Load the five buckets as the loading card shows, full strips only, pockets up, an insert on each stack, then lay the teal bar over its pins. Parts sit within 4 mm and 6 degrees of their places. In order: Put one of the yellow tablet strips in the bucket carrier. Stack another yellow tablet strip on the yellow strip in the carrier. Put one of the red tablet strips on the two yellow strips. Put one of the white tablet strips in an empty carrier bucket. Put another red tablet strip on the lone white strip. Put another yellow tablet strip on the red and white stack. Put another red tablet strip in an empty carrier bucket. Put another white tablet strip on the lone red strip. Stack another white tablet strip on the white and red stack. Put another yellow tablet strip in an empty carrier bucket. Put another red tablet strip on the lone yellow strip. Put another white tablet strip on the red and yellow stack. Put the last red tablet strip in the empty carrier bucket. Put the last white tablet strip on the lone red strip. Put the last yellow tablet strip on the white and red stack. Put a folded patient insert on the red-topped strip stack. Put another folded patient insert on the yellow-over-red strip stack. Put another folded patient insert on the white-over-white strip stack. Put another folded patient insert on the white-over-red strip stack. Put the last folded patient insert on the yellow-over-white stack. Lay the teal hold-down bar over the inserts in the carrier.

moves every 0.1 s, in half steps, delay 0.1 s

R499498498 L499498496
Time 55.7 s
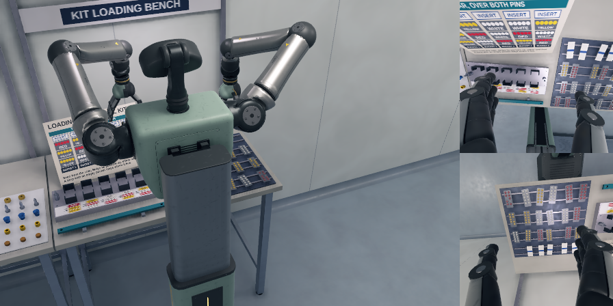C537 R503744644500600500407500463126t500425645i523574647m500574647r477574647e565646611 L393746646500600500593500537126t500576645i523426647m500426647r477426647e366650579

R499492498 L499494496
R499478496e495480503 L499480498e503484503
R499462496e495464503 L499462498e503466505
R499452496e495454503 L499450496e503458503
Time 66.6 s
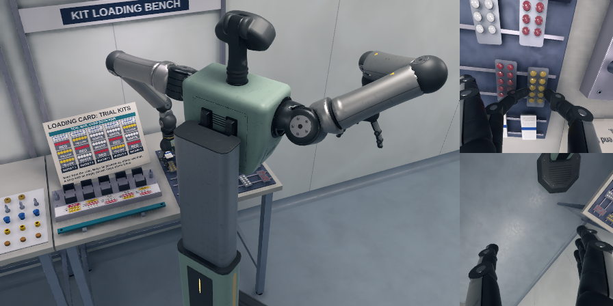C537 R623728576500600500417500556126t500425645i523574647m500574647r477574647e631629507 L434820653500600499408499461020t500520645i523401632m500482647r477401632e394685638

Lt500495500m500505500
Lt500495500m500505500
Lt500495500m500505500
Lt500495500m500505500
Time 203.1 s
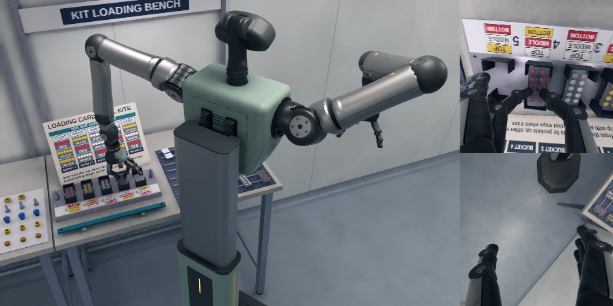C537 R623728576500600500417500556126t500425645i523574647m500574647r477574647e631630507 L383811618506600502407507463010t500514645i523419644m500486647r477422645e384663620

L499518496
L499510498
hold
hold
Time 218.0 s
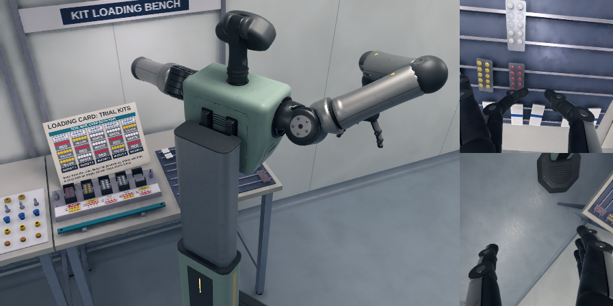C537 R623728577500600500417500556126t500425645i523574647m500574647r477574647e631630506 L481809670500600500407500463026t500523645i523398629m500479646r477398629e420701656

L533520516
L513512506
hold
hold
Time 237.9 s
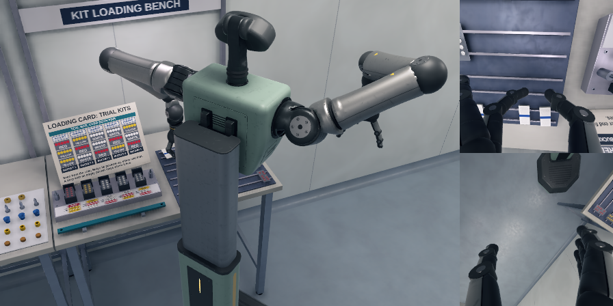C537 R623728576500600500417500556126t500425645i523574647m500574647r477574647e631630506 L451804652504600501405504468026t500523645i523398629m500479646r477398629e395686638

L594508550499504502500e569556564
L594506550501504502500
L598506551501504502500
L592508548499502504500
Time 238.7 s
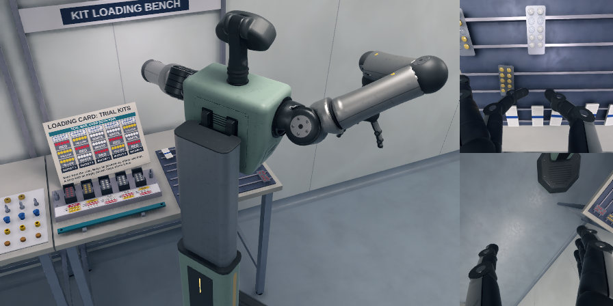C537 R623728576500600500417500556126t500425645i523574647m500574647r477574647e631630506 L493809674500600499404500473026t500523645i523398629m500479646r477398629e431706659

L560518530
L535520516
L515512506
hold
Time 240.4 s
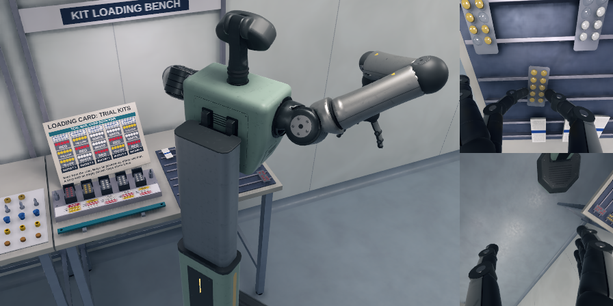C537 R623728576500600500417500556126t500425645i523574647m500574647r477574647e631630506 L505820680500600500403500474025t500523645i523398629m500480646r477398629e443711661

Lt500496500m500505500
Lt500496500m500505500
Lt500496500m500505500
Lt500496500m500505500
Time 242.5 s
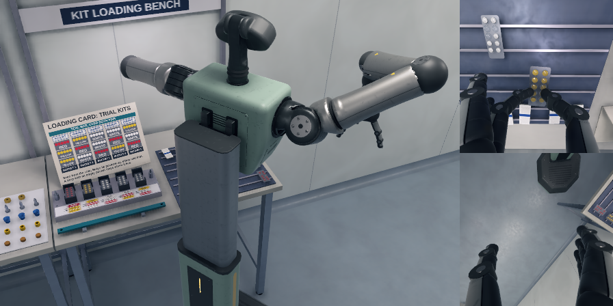C537 R623728576500600500417500556126t500425645i523574647m500574647r477574647e631630506 L462804657500600501405500469010t500516645i523415642m500489647r477420644e401691644

L402490444501498498500
L403490447499496498500
L403492447
L403492447500498500500e462438439
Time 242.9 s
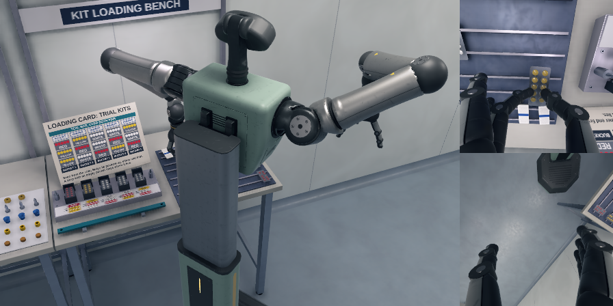C537 R623728576500600500417500556126t500425645i523574647m500574647r477574647e631630506 L440803646501600500405501467010t500516645i523415642m500489647r477420644e389677631

L404494443500496500500
L406496443501496498500
L405496445501496498500
L409496448
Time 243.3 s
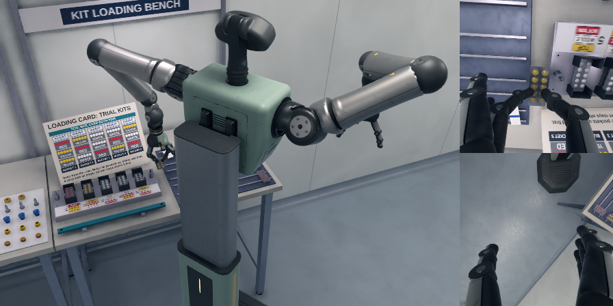C537 R623728576500600500417500556126t500425645i523574647m500574647r477574647e631630507 L419802635502600500406502465010t500516645i523415642m500489647r477420644e383664619

L413504450500498500500
L420512454500498500500e495480480
L446520470e496500493
L472526481
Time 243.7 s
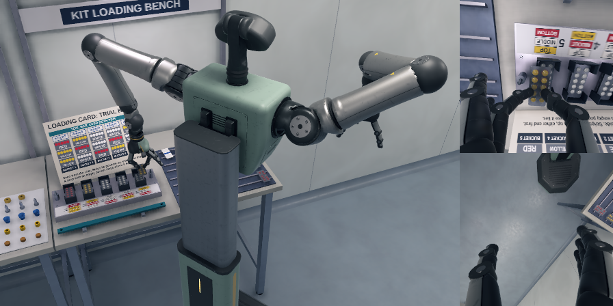C537 R623728576500600500417500556126t500425645i523574647m500574647r477574647e631629507 L402804626502600501407502464010t500516645i523415642m500489647r477420644e382659615

L490516491
hold
hold
hold
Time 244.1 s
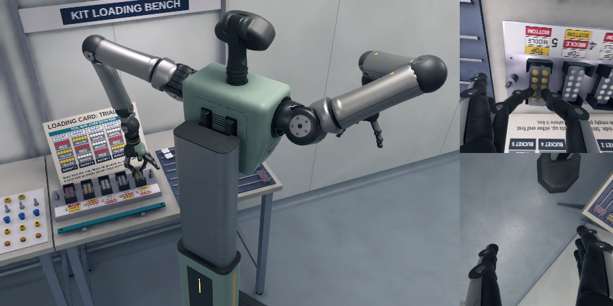C537 R623728577500600500417500556126t500425645i523574647m500574647r477574647e631629507 L401807625502600500407502464010t500516645i523415642m500489647r477420644e382661616

L501500496
hold
L501510498500498500500
L502520499
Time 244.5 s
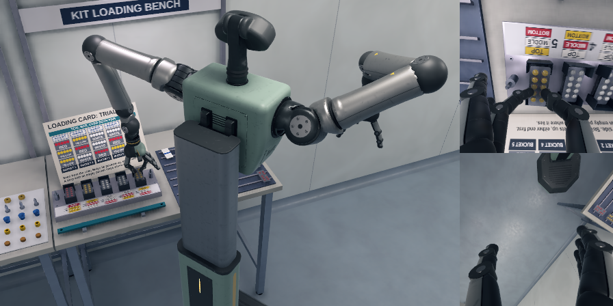C537 R623728576500600500417500556126t500425645i523574647m500574647r477574647e631629507 L401808625502600500407502463010t500516645i523415642m500489647r477420644e382662616

L502524499
L501522498
L501512496
hold
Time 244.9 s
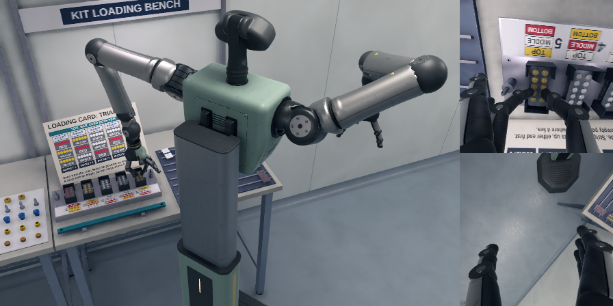C537 R623728577500600500417500556126t500425645i523574647m500574647r477574647e631629507 L401812625502600500407502463010t500516645i523415642m500489647r477420644e383666620

hold
hold
hold
Lt500488495i500498499m500518491r500499499
L499496498t500495497i500492495m500508495r500490494
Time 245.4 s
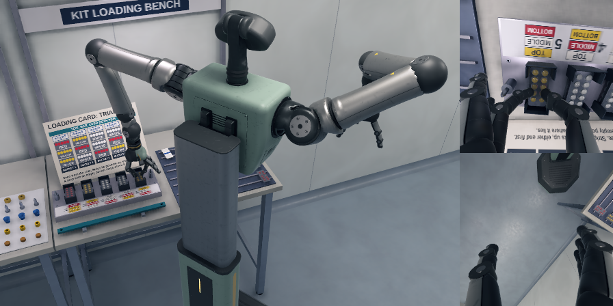C537 R623728576500600500417500556126t500425645i523574647m500574647r477574647e631629507 L402812625502600500407502463010t500516645i523414642m500489647r477420644e383666620

Lt500503499i500488491m500496499r500482488
L501494498t500506500m500491500r500481487
L501478498t500506500m500490501r500486490
L504462501t500502501i500494496m500496501r500493495
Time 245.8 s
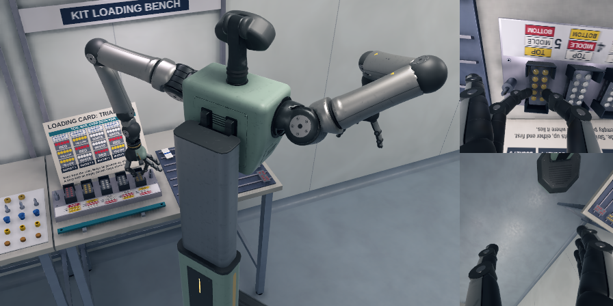C537 R623728577500600500417500556126t500425645i523574647m500574647r477574647e631629507 L401810625502600501407502463021t500520645i523407637m500482646r477400632e383664618

L520456518499498502500t500503500m500497500r500497497
L538458540t500505500m500495500
L554474557500498500500i500493494
L563490568500496500500
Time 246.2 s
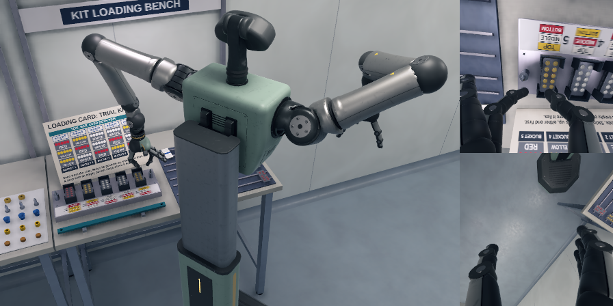C537 R623728576500600500417500556126t500425645i523574647m500574647r477574647e631629507 L409802633501600501408501462030t500524645i523401632m500477647r477401632e383660616

L566498575499494502500r500498498
L559502576499494502500i500499499
L551506582500496500500r500498498
L538510584500496500500
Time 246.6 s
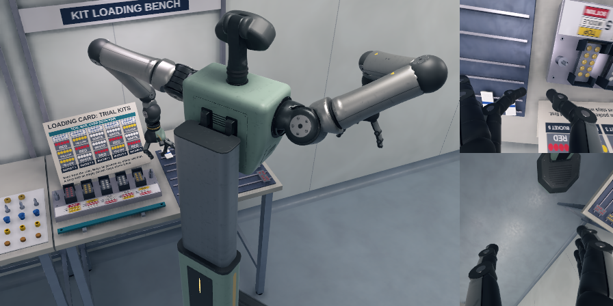C537 R623728577500600500417500556126t500425645i523574647m500574647r477574647e631629507 L423803651501600500409501458033t500526645i523398629m500476647r477403634e385670625

L520516587500494500500r500498498
L507522590
L502526586499496502500
L503530574
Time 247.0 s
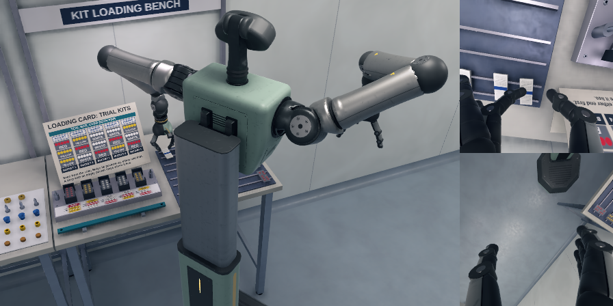C537 R623728576500600500417500556126t500425645i523574647m500574647r477574647e631629507 L426808670500600499411500455033t500526645i523398629m500476647r477404635e391680634

L501528552502498501500
L498522527
L498512508
hold
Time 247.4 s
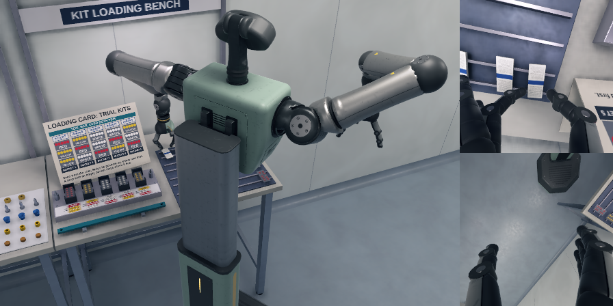C537 R623728577500600500417500556126t500425645i523574647m500574647r477574647e631629506 L426813678500600500411500454033t500526645i523398629m500476647r477405635e394685638

hold
hold
L502516499
L507532498
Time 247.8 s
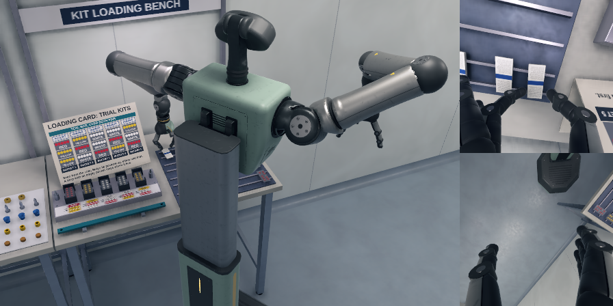C537 R623728576500600500417500556126t500425645i523574647m500574647r477574647e631629506 L426814678500600500411500454033t500526645i523398629m500476647r477405635e395686638

L505534497
L502526499
L501514496
hold
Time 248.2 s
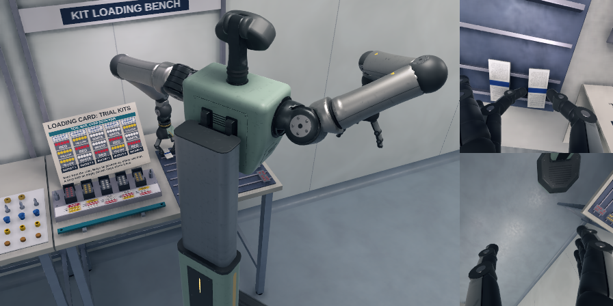C537 R623728577500600500417500556126t500425645i523574647m500574647r477574647e631629506 L427821678500600500411500454033t500526645i523398629m500476647r477405635e397690640

hold
Lt500498500m500502500r500493494
Lt500495500m500505500
Lm500505500
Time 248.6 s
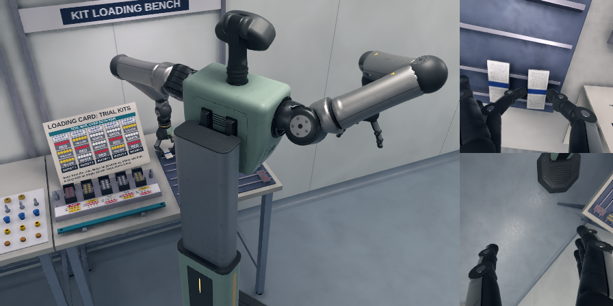C537 R623728576500600500417500556126t500425645i523574647m500574647r477574647e631629506 L427820678500600500411500454030t500525645i523398629m500477647r477402633e397690640

Lt500495500m500505500
Lt500495500m500505500
Lt500495500m500501500
Lt500495500
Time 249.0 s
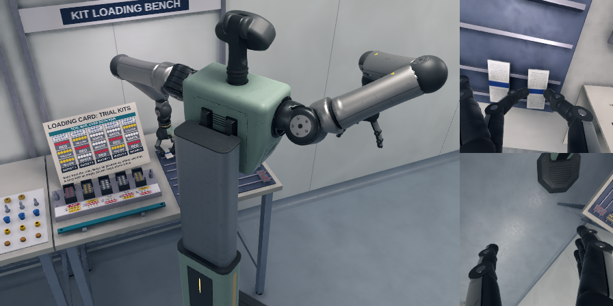C537 R623728576500600500417500556126t500425645i523574647m500574647r477574647e631629506 L427820678500600500411500454021t500520645i523398629m500481647r477400631e397690640

Lt500495500
Lt500495500
Lt500495500
Lt500495500
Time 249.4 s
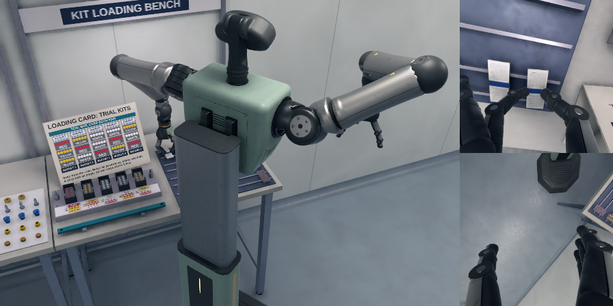C537 R623728576500600500417500556126t500425645i523574647m500574647r477574647e631629506 L427820678500600500411500454017t500515645i523398629m500481647r477400631e397690640

Lt500498499m500506498
Lt500493497i500503503m500514495r500501500
Lt500489494i500506505m500521491r500504503
Lt500487494i500506505m500522491r500506505
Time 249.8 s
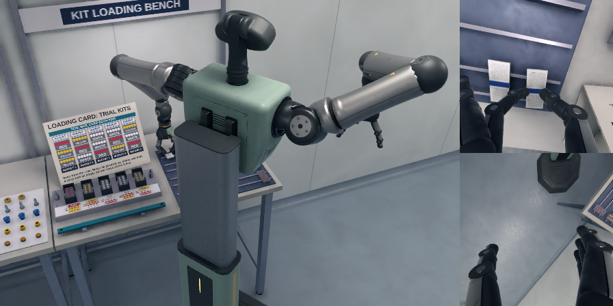C537 R623728576500600500417500556126t500425645i523574647m500574647r477574647e631629506 L427820678500600500411500454016t500514645i523400631m500481647r477403634e397690640

Li500506505r500505504
Li500506505r500504502
Li500506505r500503502
L499496498i500506504r500503502
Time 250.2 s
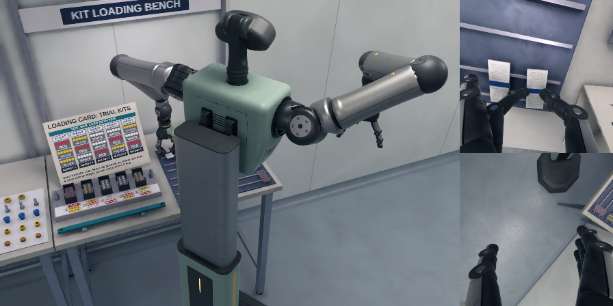C537 R623728576500600500417500556126t500425645i523574647m500574647r477574647e631629506 L427820678500600500411500454016t500514645i523407637m500481647r477410639e397690640

L501478498r500506503
L502456494i500503502r500504503
L501438469i500504502r500503502
L498432441500502500500r500503501
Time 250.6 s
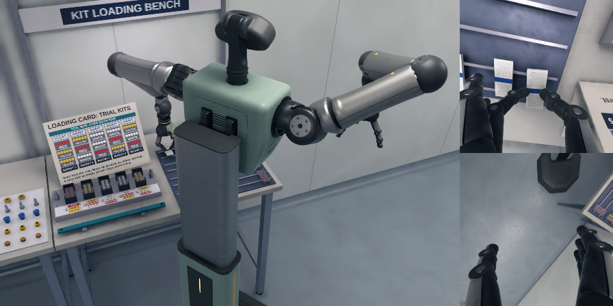C537 R623728577500600500417500556126t500425645i523574647m500574647r477574647e631629506 L427812675500600500411500454016t500514645i523412640m500481647r477414642e393684637

L499442416i500503502r500499499
L497464401500502500500i500504502r500501500e469456456
L480478398r500503501
L458484407498502499500i500502501
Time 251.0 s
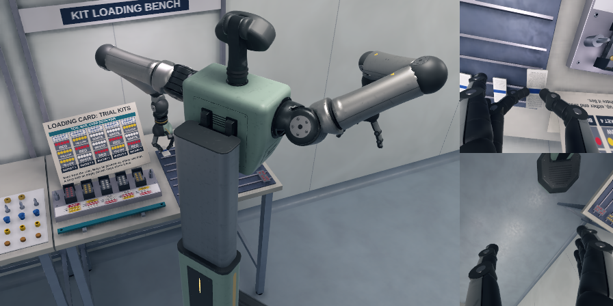C537 R623728576500600500417500556126t500425645i523574647m500574647r477574647e631630506 L424803656500600501411500455016t500514645i523417643m500481647r477416643e386673627

L434490418498504499500i500502501r500504502
L421496433i500502501r500504502e484452456
L412498439e487458459
L410500445501502498500e493464467
